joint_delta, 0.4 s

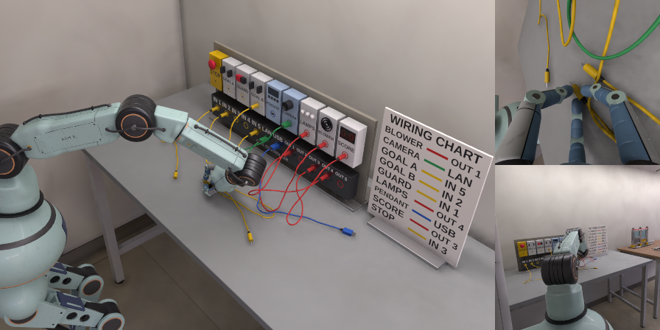R joints 33 62 55 40 96 34, 493 -168 17, -13 77 -62, 11 -61 -79, 15, tips 0 -17 146, 14 7 146, -13 6 146. Torso joints 230. Base. Camera -138 -1333 1044, 45 67 -59, 83 -56 -1

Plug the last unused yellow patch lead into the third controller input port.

R500486513500505503515t500500500i505512503m494512503
